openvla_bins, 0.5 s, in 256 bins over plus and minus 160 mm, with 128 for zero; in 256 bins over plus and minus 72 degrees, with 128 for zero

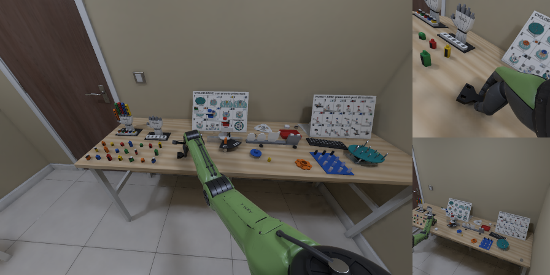R -126 99 838, -17 82 55, -12 -57 81, 8, tips 15 31 124, 15 64 125, 7 45 67, -10 42 59. Base. Head -25 35. Camera 578, 0 -82 -57

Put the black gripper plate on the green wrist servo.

128 128 128 128 128 128 36 128 125 128 128 129 128 128 128 130 128 127 132 128 128 128 128 128
